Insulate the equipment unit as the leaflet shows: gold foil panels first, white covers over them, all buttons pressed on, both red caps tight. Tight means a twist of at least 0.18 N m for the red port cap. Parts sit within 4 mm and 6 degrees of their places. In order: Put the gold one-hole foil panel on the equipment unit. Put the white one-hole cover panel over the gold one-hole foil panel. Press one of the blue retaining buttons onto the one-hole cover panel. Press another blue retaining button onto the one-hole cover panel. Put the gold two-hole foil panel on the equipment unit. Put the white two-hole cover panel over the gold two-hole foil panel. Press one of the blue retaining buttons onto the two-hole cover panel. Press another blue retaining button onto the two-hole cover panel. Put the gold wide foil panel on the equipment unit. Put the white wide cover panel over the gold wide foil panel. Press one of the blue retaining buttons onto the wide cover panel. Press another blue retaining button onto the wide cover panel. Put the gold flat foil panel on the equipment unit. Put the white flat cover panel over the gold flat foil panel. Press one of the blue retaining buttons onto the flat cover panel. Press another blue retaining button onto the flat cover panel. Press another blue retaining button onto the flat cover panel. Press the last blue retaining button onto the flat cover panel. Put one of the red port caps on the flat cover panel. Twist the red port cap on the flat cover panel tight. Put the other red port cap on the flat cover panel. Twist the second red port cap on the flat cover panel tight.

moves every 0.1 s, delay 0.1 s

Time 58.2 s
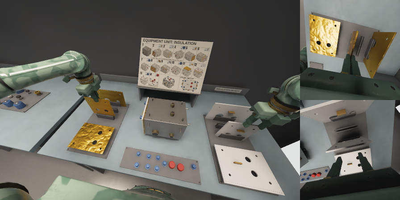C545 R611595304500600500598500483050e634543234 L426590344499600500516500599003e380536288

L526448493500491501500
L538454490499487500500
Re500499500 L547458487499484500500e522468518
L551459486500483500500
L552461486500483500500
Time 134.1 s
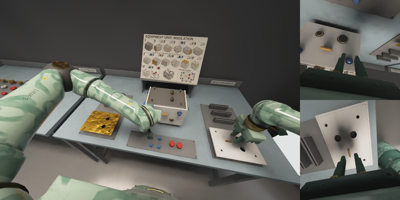C545 R603619301500600500483500401026e633550235 L501605331511573568401499517028e429539314

L498499495
L496502490501500500500
L490512487502502502500
L483522488505505505500
L472529492510510510500e482530493
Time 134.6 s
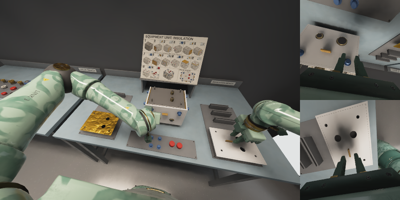C545 R603619301500600500483500401026e633550235 L498607328512571569402498518028e428541314

L462530495515515515500e467540486
L451521494518518520500e455536479
L443509491520518523494e448524475
L439501488522517525500e443516469
L438498488522516526500e442510463
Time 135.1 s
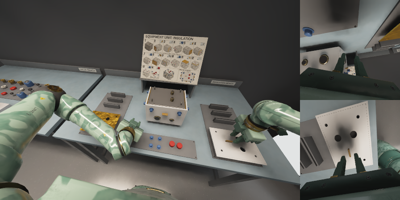C545 R603619301500600500483500401026e633550235 L476619324513554583416462538024e410557306

L437497487522513527500e444504459
L436496487522511528500e448498455
L436494486523509529500e452493453
L437492485523508529500e457490450
L437492484521506528500e463488447
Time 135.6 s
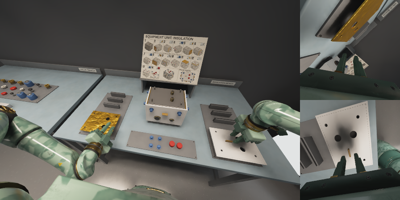C545 R603619301500600500483500401026e633550235 L439616316516521596463411526022e376557278

L437493484520503526500e470486451
L443494485516502520500e478486457
L453494487510501513500e485486467
L469496492505500506500e491488481
L484498496e496494491
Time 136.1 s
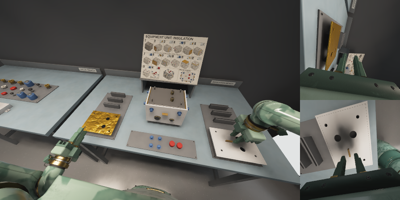C545 R603619301500600500483500401026e633550235 L412613308517501599498400501022e366550259

L494499499
hold
hold
L500500500
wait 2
L501500500
hold
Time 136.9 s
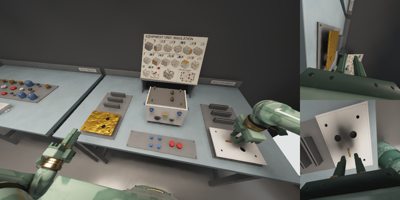C545 R603619301500600500483500401026e633550235 L407613307517500599500400500022e365549257

L500500500
hold
hold
L500504500
L500508501
L501515501500500501500
